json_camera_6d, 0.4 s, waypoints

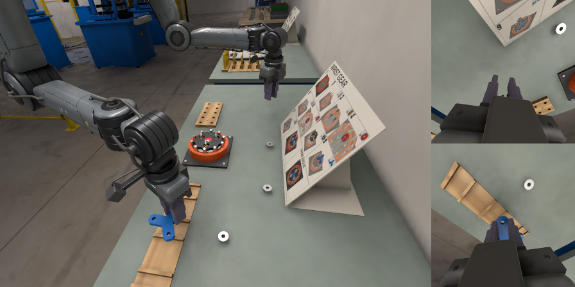R -91 155 488, 7 80 59, 72 37 -59, 23. L 225 -196 888, 8 80 60, -82 39 -42, 24. Base. Camera 506, -7 -80 -59
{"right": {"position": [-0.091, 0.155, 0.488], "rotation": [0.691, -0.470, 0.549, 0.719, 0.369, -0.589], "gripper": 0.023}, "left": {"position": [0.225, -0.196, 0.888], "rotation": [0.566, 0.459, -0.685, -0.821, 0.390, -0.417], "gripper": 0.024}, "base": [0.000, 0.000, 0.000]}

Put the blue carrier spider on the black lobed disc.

{"right": {"position": [-0.055, 0.063, 0.607], "rotation": [0.820, -0.393, 0.416, 0.567, 0.457, -0.685], "gripper": 0.000}, "left": {"position": [0.225, -0.196, 0.888], "rotation": [0.566, 0.459, -0.685, -0.821, 0.390, -0.417], "gripper": 0.024}, "base": [0.000, 0.000, 0.000]}
